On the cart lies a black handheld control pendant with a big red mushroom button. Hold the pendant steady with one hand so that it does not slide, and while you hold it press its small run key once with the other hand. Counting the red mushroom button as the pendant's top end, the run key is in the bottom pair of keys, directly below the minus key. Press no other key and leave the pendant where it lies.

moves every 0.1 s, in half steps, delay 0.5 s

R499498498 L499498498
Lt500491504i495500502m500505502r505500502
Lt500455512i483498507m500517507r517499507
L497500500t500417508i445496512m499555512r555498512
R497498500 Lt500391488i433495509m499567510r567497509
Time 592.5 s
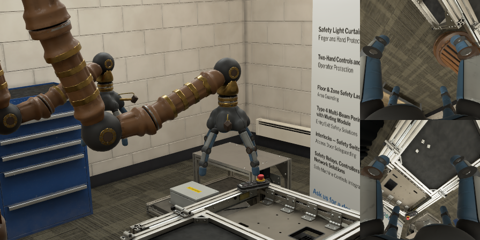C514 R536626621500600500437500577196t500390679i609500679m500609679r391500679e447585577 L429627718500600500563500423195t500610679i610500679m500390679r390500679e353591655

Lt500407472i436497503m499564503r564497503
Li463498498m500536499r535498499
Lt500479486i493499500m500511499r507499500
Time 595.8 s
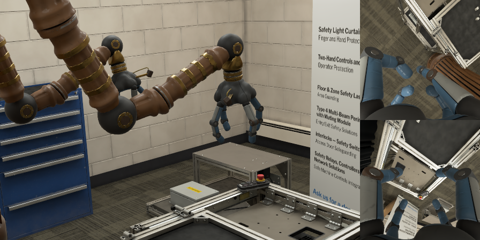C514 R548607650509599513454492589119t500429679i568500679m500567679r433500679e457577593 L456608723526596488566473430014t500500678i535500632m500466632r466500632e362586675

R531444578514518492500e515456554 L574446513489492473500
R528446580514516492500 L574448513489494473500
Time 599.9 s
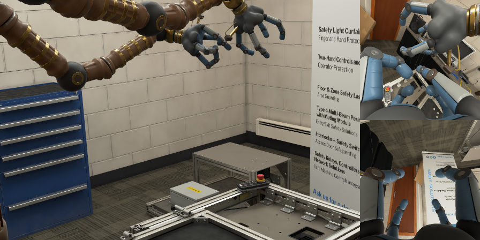C514 R585548746556575535513451586114t500433679i567500679m500567679r433500679e477515643 L546549741593525475519405474014t500500678i535500632m500466632r466500632e401565698

R497538492e510520500 L499538496e507532505
R496536495e510520500 L498538497e507532505
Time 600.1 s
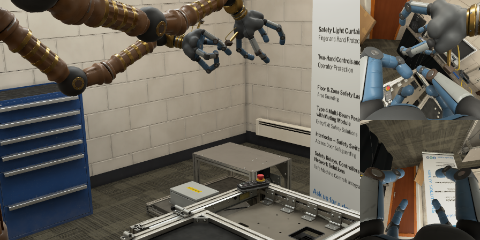C514 R585553746556575535513450586114t500433679i567500679m500567679r433500679e477520643 L546554741593525474519405474014t500500678i535500632m500466632r466500632e401570698

R498536494e510520500 L498538497e507534505
R498540494e510520500 L499538496e507534505
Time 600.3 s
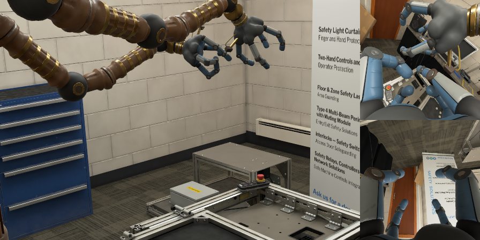C514 R585558746556575535513450586114t500433679i567500679m500567679r433500679e477525642 L546560742593525475519405474014t500500678i535500632m500466632r466500632e401575698

R496540495e510522500 L498540497e507534505
R496540495e512522499 L498540497e507534505
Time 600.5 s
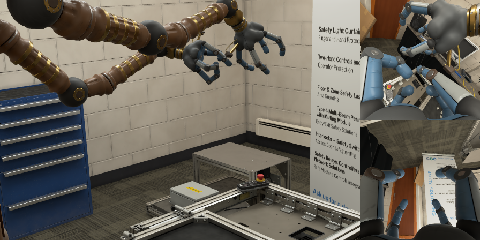C514 R585565746556575535513451586114t500433679i567500679m500567679r433500679e477530642 L547566741593525475519405474014t500500678i535500632m500466632r466500632e401580698

R498538494e512522499 L499538496e507532505
R498536494e510520500 L500536497e508532504
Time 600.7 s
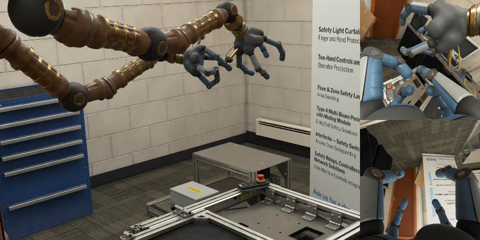C514 R585568746556575535513451586114t500433679i567500679m500567679r433500679e477535642 L547569741593525475519405474014t500500678i535500632m500466632r466500632e401584698

R498538494e510522500 L499538498e508534504
R498542494e510524500 L498542497e505536503
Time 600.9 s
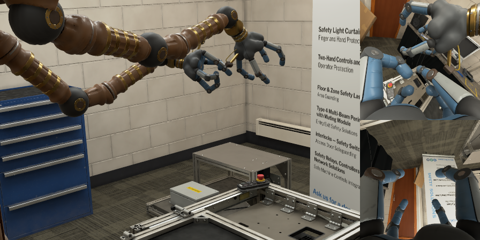C514 R585574746556575535513450586114t500433679i567500679m500567679r433500679e477539642 L546575741593525475519405474014t500500678i535500632m500466632r466500632e401589698

R498540494e510524500 L499540496e505534503
R496540495e510522500 L499540496e505534503
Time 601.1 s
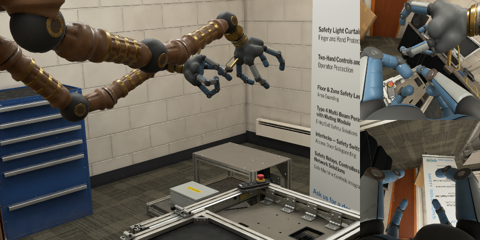C514 R585579746556575535513451586114t500433679i567500679m500567679r433500679e477544642 L546580741593525475519405474014t500500678i535500632m500466632r466500632e401594698

R498538494e510522500 L499538496e505534503
R498536494e510522500 L498538497e507534505
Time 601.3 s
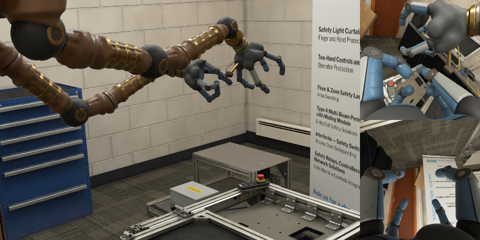C514 R585582746556575535513450586114t500433679i567500679m500567679r433500679e477548642 L546583741593525475519405474014t500500678i535500632m500466632r466500632e401598698

R496538495e510524500 L499538498e507534505
R496542495e509526498 L499542498e505534503
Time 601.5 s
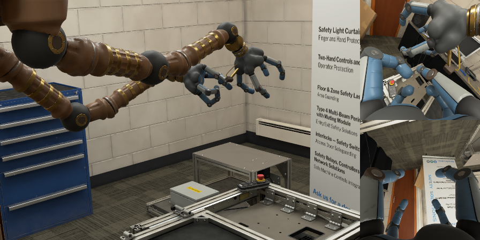C514 R585588746556575535513450586114t500433679i567500679m500567679r433500679e477553642 L546589741593525475519405474014t500500678i535500632m500466632r466500632e401603698

R498540494e507522499 L499540496e505534503
R498536494e508520501 L499536496e505532503
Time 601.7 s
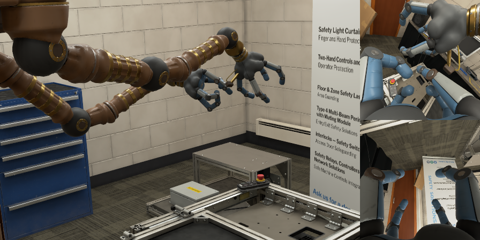C514 R585593746556575535513450586114t500433679i567500679m500567679r433500679e477558642 L546594741593525475519405474014t500500678i535500632m500466632r466500632e401608698

R496536495e510522500 L498536497e505532503
R498536494e510522500 L498536497e505532503
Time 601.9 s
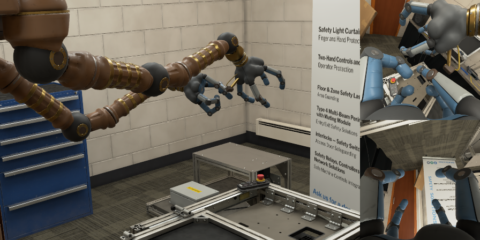C514 R585597746556575535513450586114t500433679i567500679m500567679r433500679e478563642 L546599741593525475519405474014t500500678i535500632m500466632r466500632e401612698

R498538494e510522500 L500538497e505532503
R498536497e510520500 L500536497e507532505
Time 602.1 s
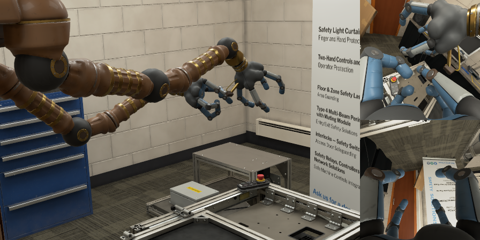C514 R585601746556575535513450586114t500433679i567500679m500567679r433500679e478567642 L546602741593525475519405474014t500500678i535500632m500466632r466500632e401617698

R498540494e510524500 L498538497e505534503
R498538494e507524499 L498540497e505534503
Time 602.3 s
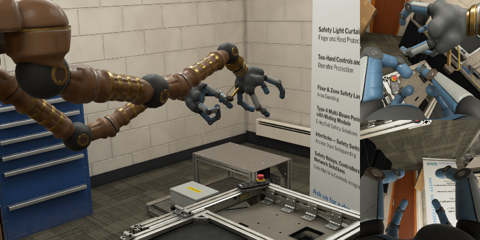C514 R585607746556575535513450586114t500433679i567500679m500567679r433500679e477572642 L546608741593525475519405474014t500500678i535500632m500466632r466500632e401621698

R498536494e507522499 L500538497e505532503
R498534497e510520500 L500534497e507532505
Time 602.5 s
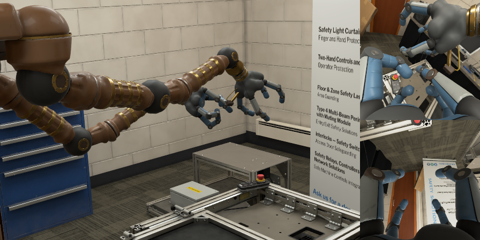C514 R585611746556575535513451586114t500433679i567500679m500567679r433500679e477576642 L546612741593525475519405474014t500500678i535500632m500466632r466500632e401626698

R496538495e510524500 L498536497e505534503
R498538494e507524499 L498538497e505534503
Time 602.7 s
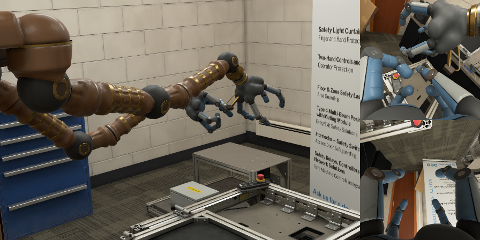C514 R585614746556575535513451586114t500433679i567500679m500567679r433500679e478580642 L546616741593525475519405474014t500500678i535500632m500466632r466500632e401630698

R498538494e507524499 L500538497e507534502
R498538497e509524498 L499540498e507534502
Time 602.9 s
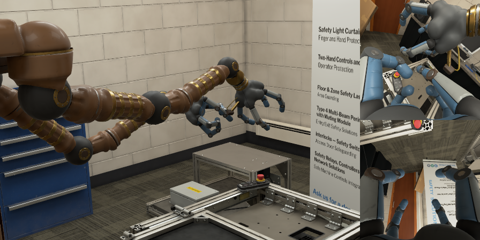C514 R585620746556575535513451586114t500433679i567500679m500567679r433500679e477585642 L546621741593525475519405474014t500500678i535500632m500466632r466500632e401635698

R498540497e509524498 L498540497e505534503
R498536494e507522499 L499534496e505534503
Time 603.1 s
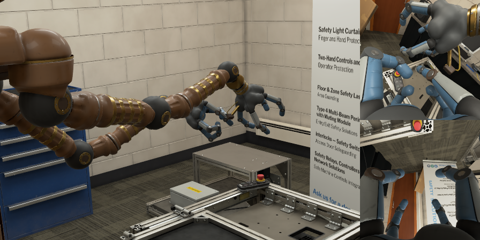C514 R585624746556575535513450586114t500433679i567500679m500567679r433500679e478589642 L546626741593525475519405474014t500500678i535500632m500466632r466500632e401639698

R498530494e508522501 L500528497e507532505
R496522495e508516501 L499522498e508528507
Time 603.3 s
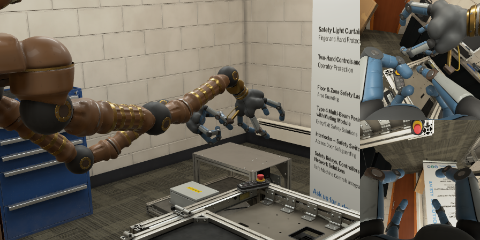C514 R585628746556575535513451586114t500433679i567500679m500567679r433500679e477594642 L546629741593525475519405474014t500500678i535500632m500466632r466500632e401644698

R499514496e510506500 L498516497e505516503
R498508497e509496498 L498508497e505506503
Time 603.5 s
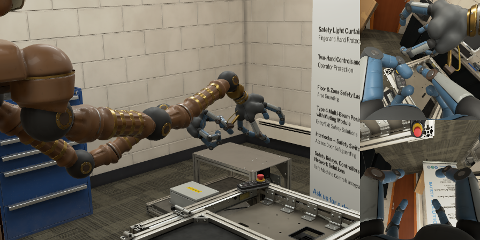C514 R585634746556575535513450586114t500433679i567500679m500567679r433500679e478599642 L546635741593525475519405474014t500500678i535500632m500466632r466500632e401648698

hold
L500500497
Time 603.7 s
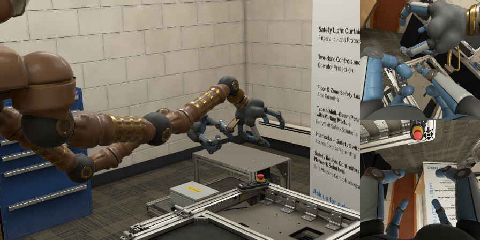C514 R585638746556575535513451586114t500433679i567500679m500567679r433500679e478603642 L546639741593525475519405474014t500500678i535500632m500466632r466500632e401653698

L500500497
R498500494
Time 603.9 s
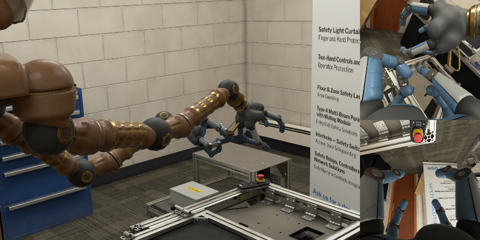C514 R585640746556575535513450586114t500433679i567500679m500567679r433500679e478607643 L546641741593525475519405474014t500500678i535500632m500466632r466500632e402657698

hold
hold
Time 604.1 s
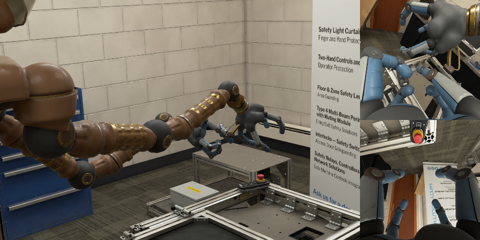C514 R585642746556575535513450586114t500433679i567500679m500567679r433500679e478608643 L546643741593525475519405474014t500500678i535500632m500466632r466500632e402658698

R499504496 L498504497
R499518496e507502499 L498516497e504512505
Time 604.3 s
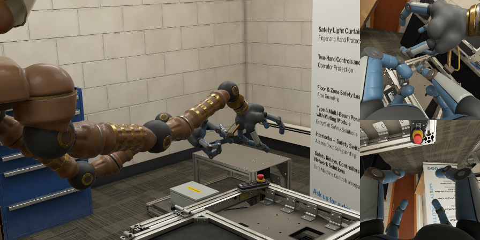C514 R585642746556575535513450586114t500433679i567500679m500567679r433500679e478608643 L546643741593525475519405474014t500500678i535500632m500466632r466500632e402658698

R498532494e507520499 L499532498e505530503
R498546497e507530499 L502546499e504538502
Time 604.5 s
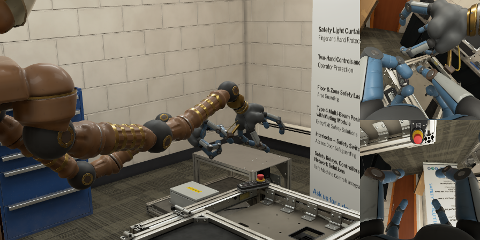C514 R585642746556575535513451586114t500433679i567500679m500567679r433500679e478608643 L546643741593525475519405474014t500500678i535500632m500466632r466500632e402658698

R498548497e507530499 L500548497e504538502
R496546495e506530498 L498546497e503538500
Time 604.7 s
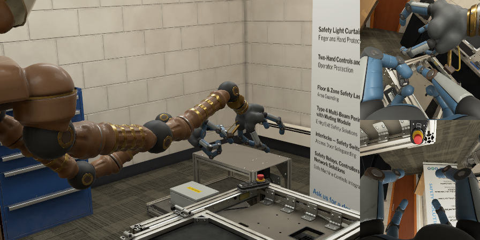C514 R585642746556575535513450586114t500433679i567500679m500567679r433500679e478608643 L546643741593525475519405474014t500500678i535500632m500466632r466500632e402658698

R496538495e507528499 L498540497e504534502
R499534496e509524498 L500534497e505532503
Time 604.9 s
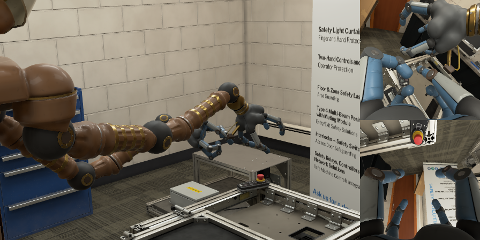C514 R585644746556575535513450586114t500433679i567500679m500567679r433500679e478610643 L546645741593525475519405474014t500500678i535500632m500466632r466500632e401660698

R499536496e509524498 L500536497e505534503
R499540496e507526499 L499540498e504536502
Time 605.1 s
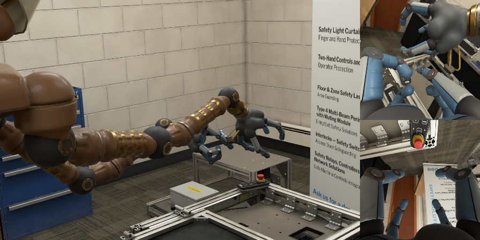C514 R585649746556575535513450586114t500433679i567500679m500567679r433500679e478614643 L546651741593525475519405474014t500500678i535500632m500466632r466500632e401665698

R496540495e507528499 L499540498e504536502
R496534495e507526499 L498534497e504534505
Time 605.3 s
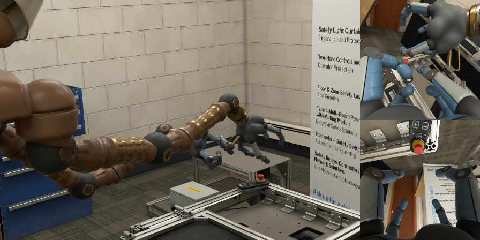C514 R585655746556575535513451586114t500433679i567500679m500567679r433500679e478620642 L546656741593525475519405474014t500500678i535500632m500466632r466500632e401670698

R499524496e508520501 L499524496e505532506
hold
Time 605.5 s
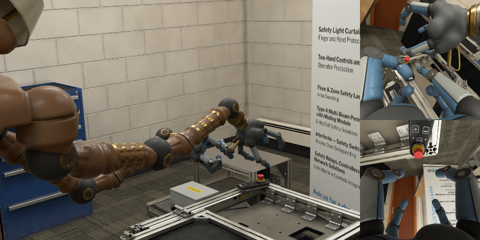C514 R585659746556575535513450586114t500433679i567500679m500567679r433500679e478624642 L546660741593525475518405474014t500500678i535500632m500466632r466500632e401674698

L499498498
hold
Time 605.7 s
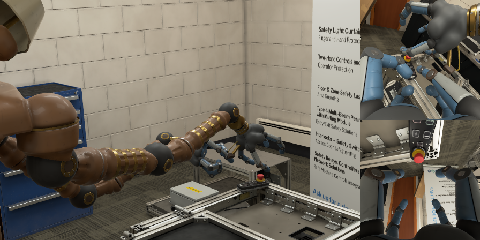C514 R585664746556575535513450586114t500433679i567500679m500567679r433500679e478628642 L546665741593525475519405474014t500500678i535500632m500466632r466500632e401678698

R496500495
hold
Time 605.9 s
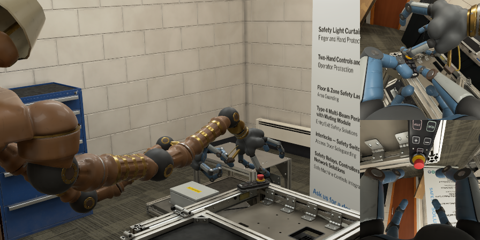C514 R585667746556575535513451586114t500433679i567500679m500567679r433500679e478633642 L546669741593525475519405474014t500500678i535500632m500466632r466500632e401683698

R499502496 L500502497
R499516496 L506512498
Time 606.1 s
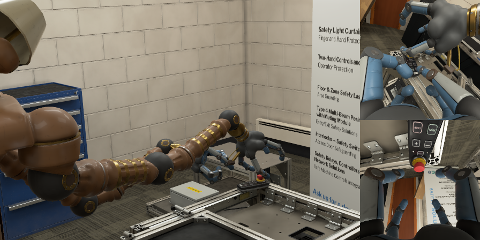C514 R585670746556575535513451586114t500433679i567500679m500567679r433500679e478635643 L546671741593525475519405474014t500500678i535500632m500466632r466500632e401686699

R498532494 L513524497
R498542494 L515532496498500501500
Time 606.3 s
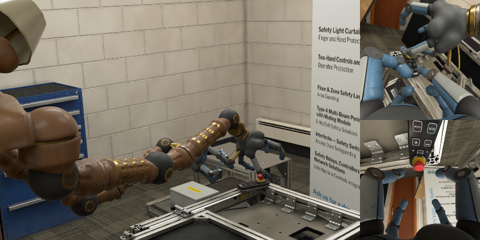C514 R585669746556575535513450586114t500433679i567500679m500567679r433500679e478635643 L546670741593525475519405474014t500500678i535500632m500466632r466500632e401685699

R501542494500502503500 L515534496
R499532496 L512526496
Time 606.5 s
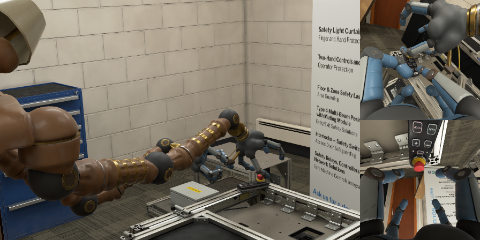C514 R585669746556575535513450586114t500433679i567500679m500567679r433500679e478635643 L546671741593525475519405474014t500500678i535500632m500466632r466500632e401685699

R496518495 L508516494
R496510495 L502506496
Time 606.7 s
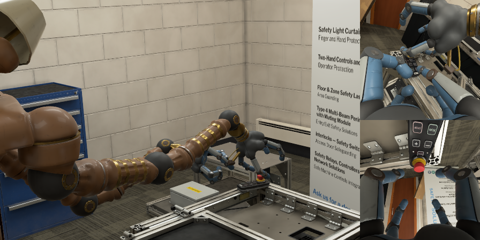C514 R585671746556575535513450586114t500433679i567500679m500567679r433500679e478635642 L547672741593525474519405474014t500500678i535500632m500466632r466500632e402685699

R496500495
hold
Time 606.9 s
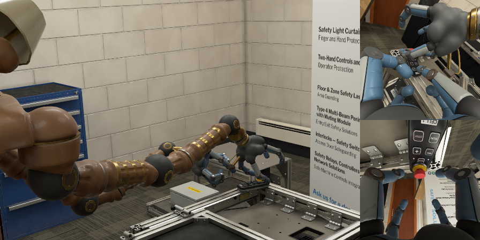C514 R585675745556575535513451586114t500433679i567500679m500567679r433500679e478638642 L548675741593525474519405474014t500500678i535500632m500466632r466500632e402685698

hold
hold
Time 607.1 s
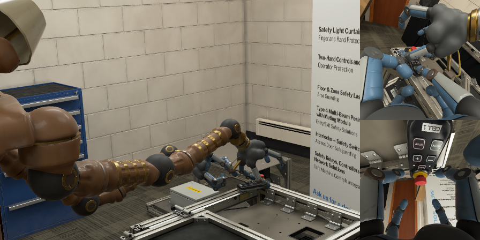C514 R585680745555576534514451586114t500433679i567500679m500567679r433500679e479637642 L550679741593526474519405475014t500500678i535500632m500466632r466500632e403685698

hold
L499498498499500498500
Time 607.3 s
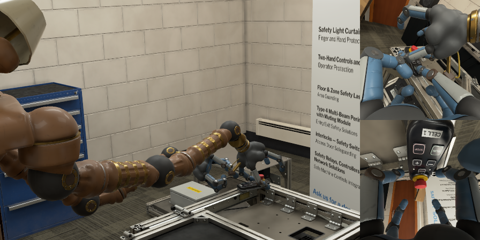C514 R585682745555576534514451586114t500433679i567500679m500567679r433500679e478637641 L551680741593525474519405475014t500500678i535500632m500466632r466500632e403685697

R498496497 L500496500
hold
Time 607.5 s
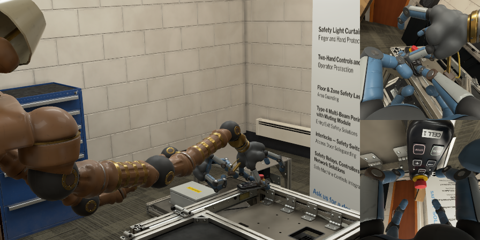C514 R585682745555576534514451586114t500433679i567500679m500567679r433500679e478638641 L551680741593526474519405475014t500500678i535500632m500466632r466500632e403685697

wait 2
R498502494t500505500i495500500m500495500r505500500 L502500496
R498506494t500511500i489500500m500489500r511500500 L505502493
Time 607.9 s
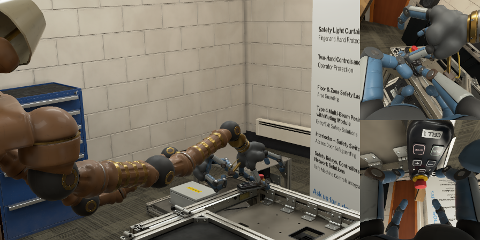C514 R585682745555576534514451586114t500433679i567500679m500567679r433500679e478638641 L551680741593525474519405475014t500500678i535500632m500466632r466500632e403685697

R498506494t500512500i488500500m500488500r512500500 L508504494
Rt500513500i488500500m500488500r512500500 L508504494501500502500
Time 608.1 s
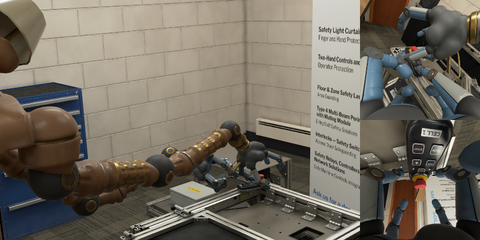C514 R585681746555576534514451586114t500433679i567500679m500567679r433500679e478637641 L551680741593525474518405476014t500500678i535500632m500466632r466500632e403685698

R495500494t500513500i488500500m500488500r512500500 L509504493
Rt500513500i488500500m500488500r512500500 L511504494
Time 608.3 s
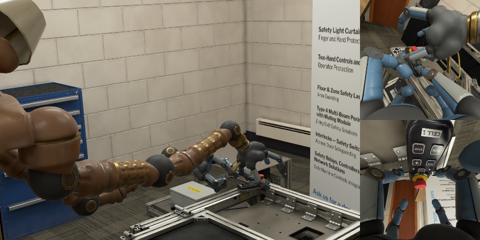C514 R585681745555576534514451586114t500433679i567500679m500567679r433500679e478637641 L551680741593525474518405476014t500500678i535500632m500466632r466500632e403685698

R493502495t500511500i488500500m500488500r512500500 L509506495
R493500495t500502499i497499499m500499499r501500499 L505504496
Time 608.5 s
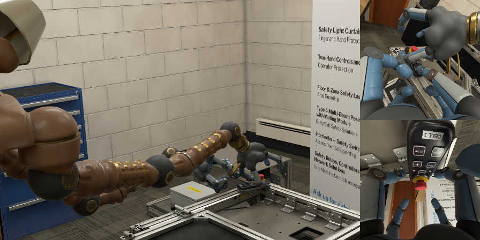C514 R585682745555576534514451586106t500437679i563500679m500563679r437500679e479638641 L552681741593525474518405476014t500500678i535500632m500466632r466500632e404685697

Rt500504497i493497497m500497498r503500498 L502500496
Rt500506496i488495495m500495497r505500497
